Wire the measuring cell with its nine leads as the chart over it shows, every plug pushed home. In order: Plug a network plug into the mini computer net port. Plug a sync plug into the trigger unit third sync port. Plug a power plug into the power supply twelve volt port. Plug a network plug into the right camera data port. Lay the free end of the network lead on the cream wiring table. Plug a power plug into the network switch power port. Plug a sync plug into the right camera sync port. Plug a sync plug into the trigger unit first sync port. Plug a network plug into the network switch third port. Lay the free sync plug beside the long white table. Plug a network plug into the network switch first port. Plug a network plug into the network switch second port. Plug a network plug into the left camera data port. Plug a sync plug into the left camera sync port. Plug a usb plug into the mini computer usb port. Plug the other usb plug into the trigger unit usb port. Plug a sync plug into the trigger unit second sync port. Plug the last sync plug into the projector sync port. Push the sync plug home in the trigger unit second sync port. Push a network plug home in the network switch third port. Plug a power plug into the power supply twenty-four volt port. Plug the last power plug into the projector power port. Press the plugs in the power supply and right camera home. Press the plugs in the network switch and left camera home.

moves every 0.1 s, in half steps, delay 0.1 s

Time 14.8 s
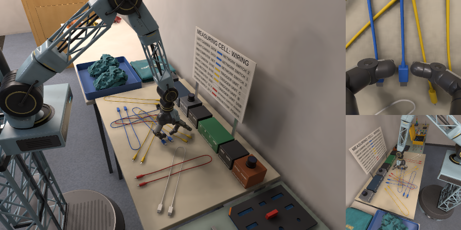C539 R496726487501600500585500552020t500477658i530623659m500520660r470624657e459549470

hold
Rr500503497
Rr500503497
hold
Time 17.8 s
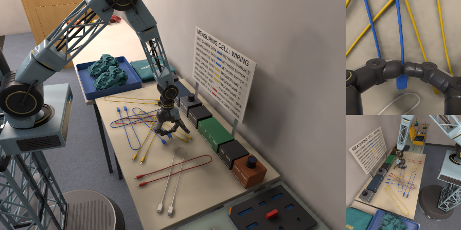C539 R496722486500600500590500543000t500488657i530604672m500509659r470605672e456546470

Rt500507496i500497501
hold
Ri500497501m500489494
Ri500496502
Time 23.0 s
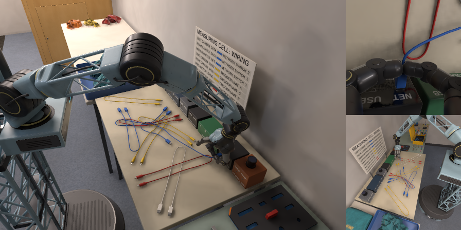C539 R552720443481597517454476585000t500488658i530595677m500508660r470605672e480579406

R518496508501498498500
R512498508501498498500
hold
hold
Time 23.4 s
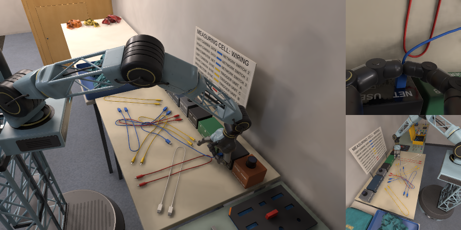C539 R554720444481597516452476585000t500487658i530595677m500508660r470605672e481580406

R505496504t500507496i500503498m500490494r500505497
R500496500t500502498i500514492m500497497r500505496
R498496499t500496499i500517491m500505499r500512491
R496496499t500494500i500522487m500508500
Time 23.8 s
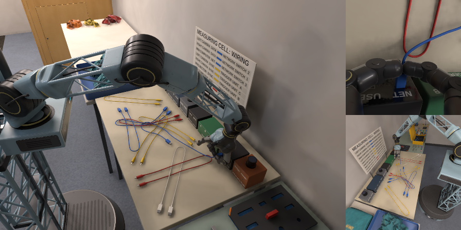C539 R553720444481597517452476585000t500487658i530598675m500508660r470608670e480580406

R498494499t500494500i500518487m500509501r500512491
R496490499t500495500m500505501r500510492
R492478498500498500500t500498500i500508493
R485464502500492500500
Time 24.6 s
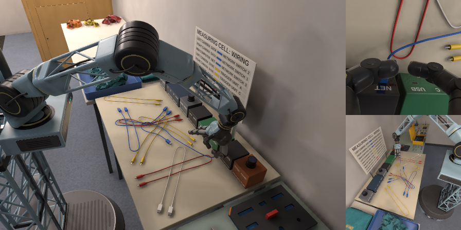C539 R546711448481597513439478576012t500481658i530625657m500516660r470624657e476569407

R409498597499426496500t500491500m500509500
R410498600499424496500
R411498598499426496500
R411500596500426494500
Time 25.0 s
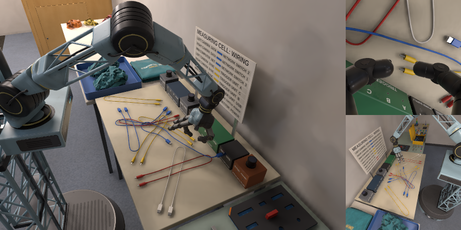C539 R528709467481598502409482536029t500473658i530625657m500525660r470624657e473560417

R411500596502426494500
R409498595504426495500
R409498595503426497500
R410500593505426497500
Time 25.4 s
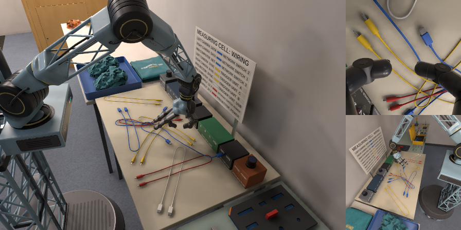C539 R509709486487599494402486485031t500472657i530625657m500526660r470624657e470554429

R410500593505426497500
R410500593507428498500
R410500593507430498500
R410502593507436498500
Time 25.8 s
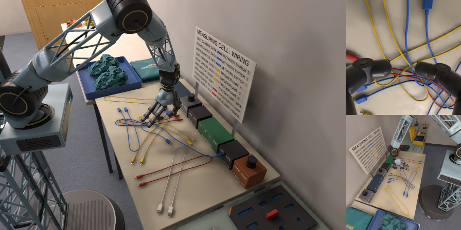C539 R491709505493599492423490437031t500472657i530625657m500526660r470624657e468552441

R413504590504448499500
R419510585504464501500
R435524568502482501500
R451536548502494501500
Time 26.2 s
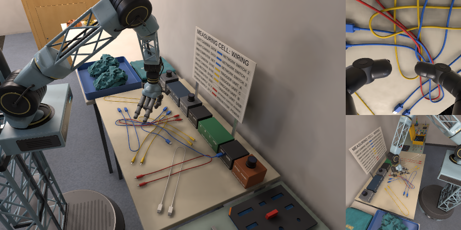C539 R473710524497600494452493412031t500472657i530625657m500526660r470624657e467553454

R473536525
R491530510500500500500
R500516500
hold
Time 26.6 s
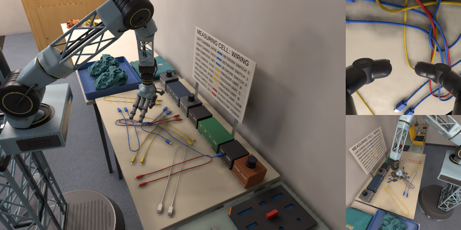C539 R467717530497600494455493411031t500472657i530625657m500526660r470624657e467557463

R501500498
hold
hold
hold
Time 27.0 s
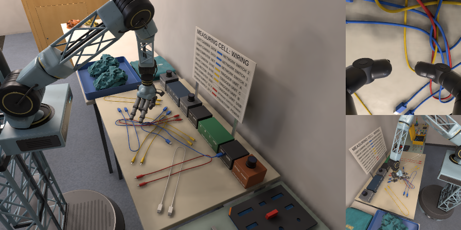C539 R467718530497600494455493411031t500472657i530625657m500526660r470624657e468558463

R498504499t500505500m500496500
R496510499t500507500m500495500
R495520496m500495500
R495528494m500495500
R494534492m500495500
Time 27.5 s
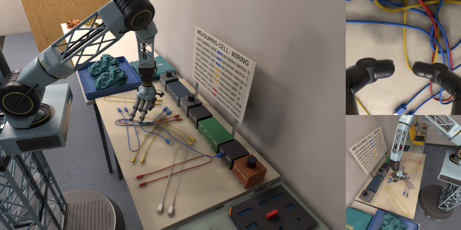C539 R466720530497600494455493411022t500477657i530625657m500522660r470624657e468559464

R494534494t500502500m500495500
R495530496502500501500t500503500m500497500
R496522499t500499500
R499516497t500502499i500497503m500495498r500499501
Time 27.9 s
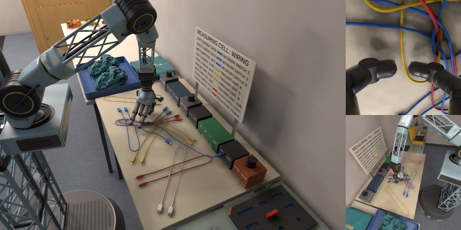C539 R465726529497600494455493411015t500479658i530625657m500517660r470624657e470563467

R500510500t500502500i500500501m500499500r500500499
Rt500502499i500499501m500497498r500499500
Rt500501501i500501499m500502501r500501499
Rt500501500m500499500
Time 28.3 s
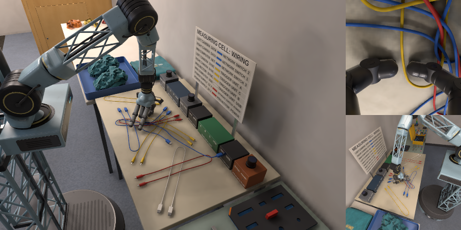C539 R465729529497600494455493411011t500481658i530624658m500515659r470622660e470564467

Rt500504500m500496501
Rt500505500
Rt500505500m500496500
Rt500504500m500495500
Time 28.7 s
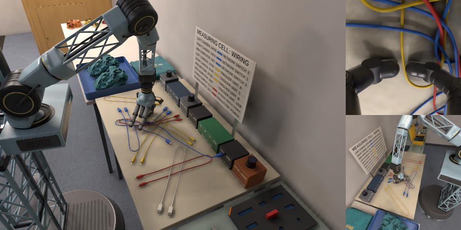C539 R465729529497600494455494411005t500483658i530623659m500512660r470623659e470564467

Rt500504500
Rt500504500
R500496500t500504500m500495500
R500492500t500505500m500495500
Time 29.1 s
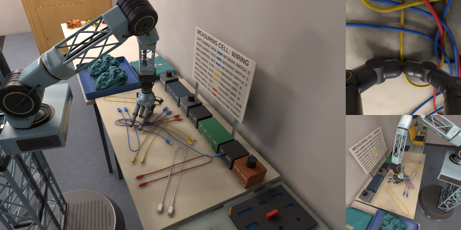C539 R465729529497600494455494411000t500487658i530623659m500508660r470623659e470564467

R500486500m500494499
R499482497t500506499
R498480499t500506498m500495498
R498482499t500502498m500496497
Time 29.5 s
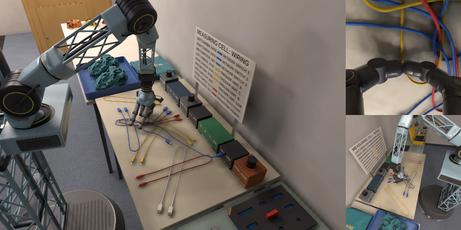C539 R465726529497600495455494411000t500489660i530623659m500508662r470623659e470562466

R500488500t500504496i500500499m500492495r500500499
Rt500502498i500499500m500497497r500499500
Rt500505496i500499501m500493495r500499501
Rt500506496i500498501m500491494r500499501
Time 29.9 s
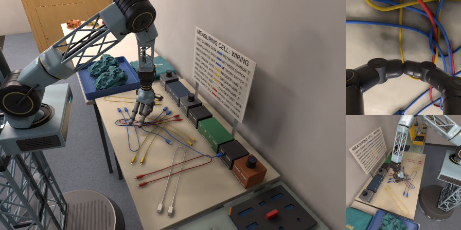C539 R465724528497600495455494411000t500489659i530620661m500508662r470620661e469560465

Rt500507495i500497502m500489493r500498502
R500500500t500508496i500494504m500488493r500495504
Rt500508496i500492506m500488493r500493505
Ri500492505r500493505
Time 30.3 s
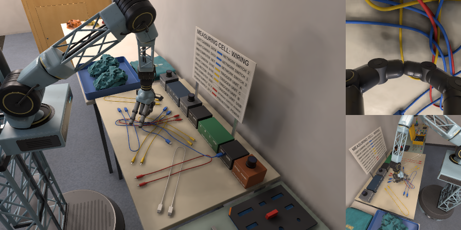C539 R465724529497600494455494411000t500490658i530616664m500508661r470617664e469561465

Rt500507496i500492505m500489493
Ri500492505r500495503
Ri500492505
Ri500492504r500496503
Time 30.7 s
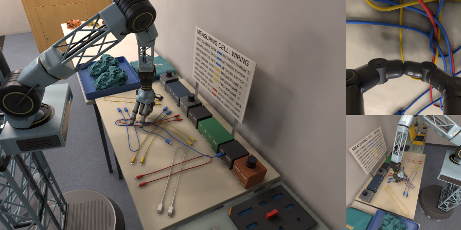C539 R465724529497600494455494411000t500490658i530606670m500508661r470610669e469561465

Ri500495502r500495503
Ri500497501r500497502
Ri500498501r500501499
Rr500500499
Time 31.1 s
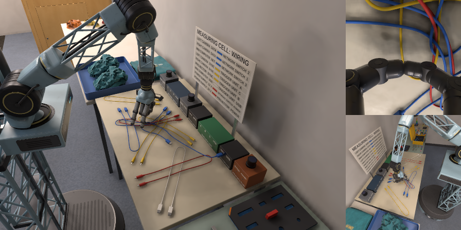C539 R465724529497600494455494411000t500490658i530599674m500508661r470604673e469561465

hold
Rr500497501
Rr500495503
Rr500494503
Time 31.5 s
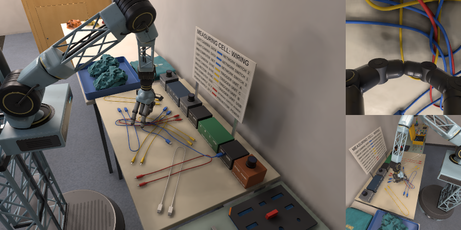C539 R465724529497600494455494411000t500490658i530597675m500508661r470603672e469561465

hold
hold
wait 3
R500500500503500499500t500505496i500504498m500491494r500503498
R500502500508500496500t500499498i500514492m500498497r500514492
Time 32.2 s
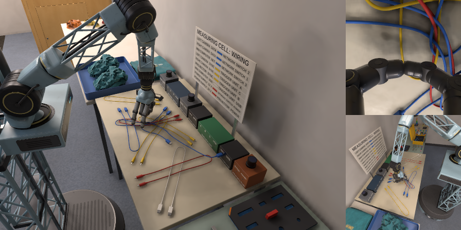C539 R465724529497600495455494411000t500490658i530597675m500508661r470597675e469561465

R498510499t500493500i500523485m500506499r500521487
R498518499t500491501i500522485m500508500
R500524500t500493501i500516488r500514490
R503522499r500510492
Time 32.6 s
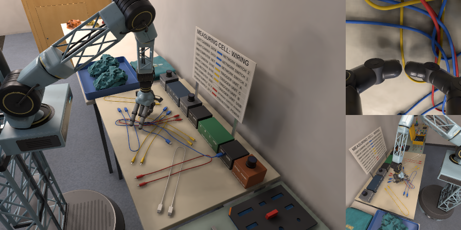C539 R465727529498600498455497411006t500484658i530619661m500513660r470617663e468560466

R501514498m500502500
R500510500r500503497
R500506500
R500506500t500499500
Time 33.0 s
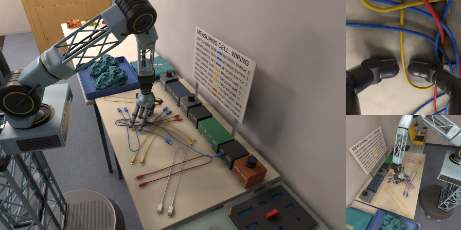C539 R465729529498600498455497411011t500482657i530624657m500516660r470624657e469563468

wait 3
R498502499t500502501m500497500
R498500499t500504501m500496500
R498498499m500496500
R500494500t500504501m500495501
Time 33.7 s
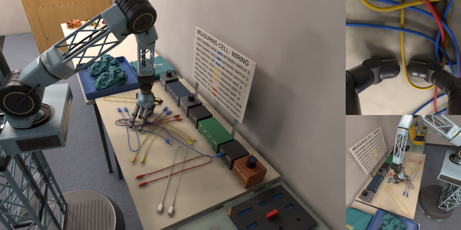C539 R465729529499600498455497411006t500484657i530624657m500514660r470624657e469563468

R500486500t500504500m500496500
R500482500t500504500m500495500
R501480498t500504500m500496500
R501482498t500500499m500498499
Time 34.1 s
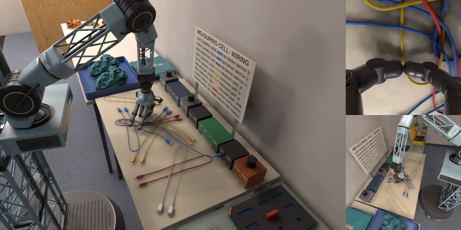C539 R465727529498600498455497411000t500488658i530624657m500509660r470624657e469561467

R500488500t500503498i500496503m500493496r500496504
Rt500506496i500493506m500489493r500493506
Rt500507496i500493506m500488493r500493506
Ri500492506m500489494r500492506
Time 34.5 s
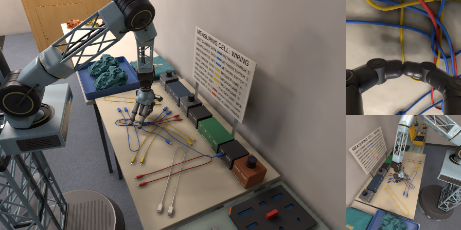C539 R465725529499600498455497411000t500489657i530620661m500507659r470620661e468559466

R500498500i500493505m500490494r500494505
R500492500502502501500t500500498i500498501m500497496r500498501
R501482498503510499500t500490501i500506495m500510500r500506496
R501468496503526497500t500483501i500511492m500518501r500510492
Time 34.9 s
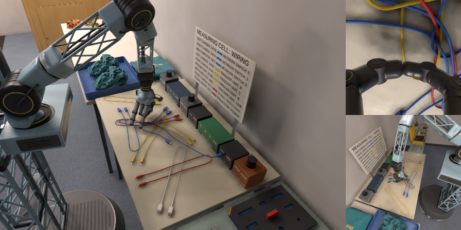C539 R465724529498600498454498411000t500488657i530614665m500507659r470614665e468559465

R503456497503544497500t500484502i500509493m500518502r500509492
R508452494506560495500i500506495
R516452488506570494500t500495500
R525458481506574494500t500497500i500501499r500505496
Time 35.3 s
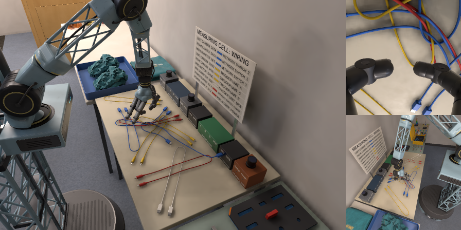C539 R466715528501600502427502432029t500473658i530624657m500525660r470621661e462550464

R535468475504574493500t500499500r500505496
R543482470503574490500t500499500
R545488470501574490500
R543494471501574490500
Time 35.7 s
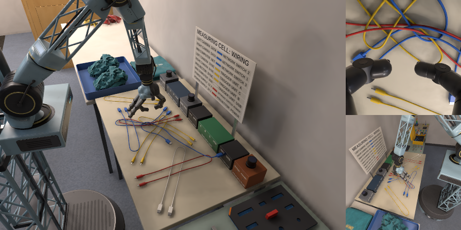C539 R474710523509600503403509479031t500471658i530625657m500526660r470624657e452540467

R545500470499574491500
R544508472499574491500
R544512474497570491500
R539522477496558492500
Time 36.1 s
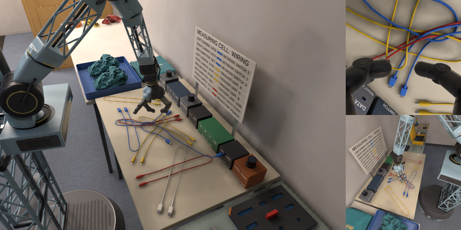C539 R483710517514599496406515531032t500471658i530625657m500526660r470625657e447538474

R529530480495544494500
R519536487497528495500
R508532494497514497500
R501524498
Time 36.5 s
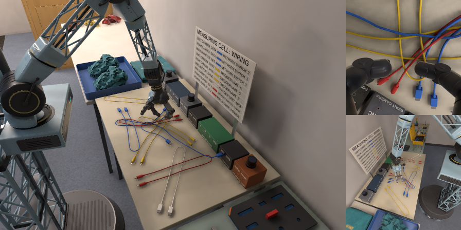C539 R489716513516598490419518556032t500471658i530625657m500526660r470625657e447542482

R503516499
R500518500
R500524500
R500524500
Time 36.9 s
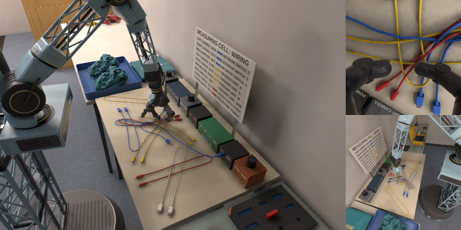C539 R489720513516598489420519556032t500471658i530625657m500526660r470625657e448546486

R500518500
R498510499
R497506501
R491502510
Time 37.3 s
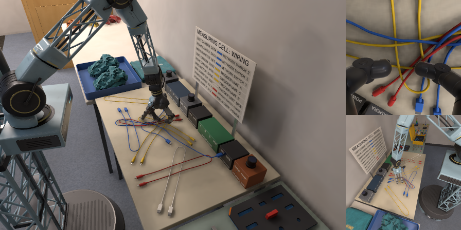C539 R489724513516598489420519556031t500471658i530625657m500526660r470625657e449549488

R481500521
R470498535
R465498544
R462500547
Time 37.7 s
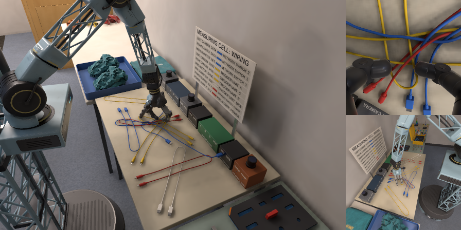C539 R485724518516598489420519556031t500471658i530624657m500526660r470625657e447549491

R461500551
R461500551
R462500549i500501499
R462500547
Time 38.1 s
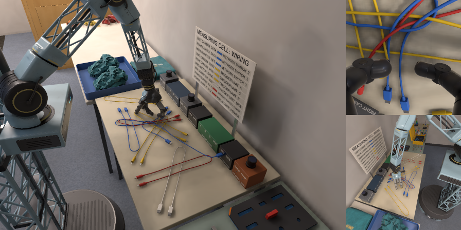C539 R477724528516598489420519556031t500471658i530624657m500526660r470625657e442549498

R465500544
R472500535i500502499
R482498524
R493494508
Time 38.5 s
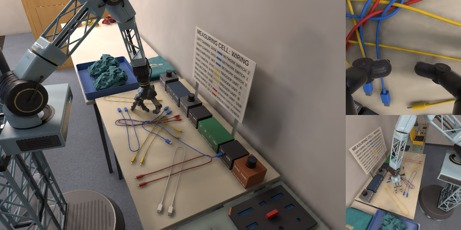C539 R470724536516598489420519556032t500471658i530624657m500526660r470625657e438550503

R500488500i500501499
R502474494
R501464496
R501472498
